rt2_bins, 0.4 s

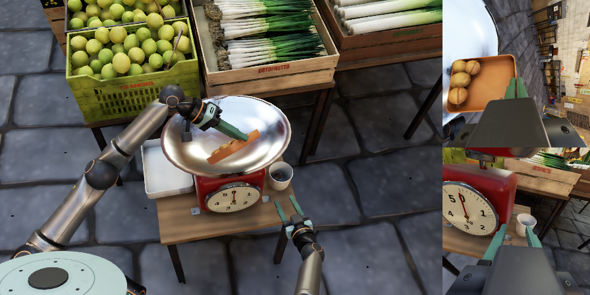R 662 -206 724, 61 71 -34, 77 -63 8, 41. L 619 -57 1028, 31 -78 -54, 12 -54 84, 2. Camera 42 -389 1983, 45 32 -83, 56 -83 -1

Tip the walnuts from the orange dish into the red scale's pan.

0 128 128 128 128 128 128 123 141 156 136 76 149 138 255
